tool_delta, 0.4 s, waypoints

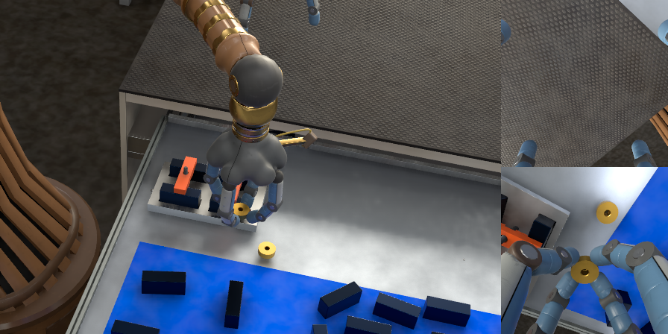R 72 1049 1032, -1 100 0, -46 0 -89, 25, tips 0 -22 179, 22 0 179, 0 23 179, -23 0 178. L 94 871 1424, 0 100 0, -33 0 -94, 195, tips 0 110 179, 110 0 179, 0 -110 179, -110 0 179. Camera 1147, 6 68 74, 100 -8 0

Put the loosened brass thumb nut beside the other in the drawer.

R508513548500501525485t501513493i482500490m500482490r516499491 L500501500500500500500
